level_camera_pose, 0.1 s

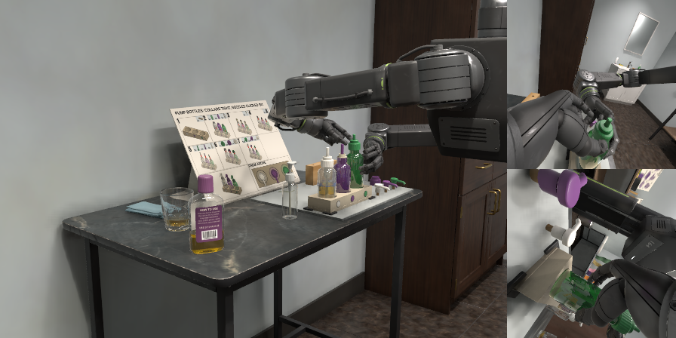R 291 300 1460, -83 31 -45, 48 0 -88, 42, tips 12 10 105, 20 65 106, 6 65 106, -8 36 47, -18 35 43. L 263 222 1469, 75 53 -40, -47 0 -88, 28, tips 13 -12 105, 13 -67 106, 5 -36 63, -8 -34 56, -17 -33 50. Base. Camera 397, 0 20 98, 100 1 0
R573575615417531455548500412042t500500500i500500500m500500500r500500500l500500500 L566556617575553460453500412028t500500500i500500500m500500500r500500500l500500500 B500500500

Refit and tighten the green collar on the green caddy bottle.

R573575615417531455548500412028t501517498i499490499m500492498r499500499 L567557616575553460453500412028
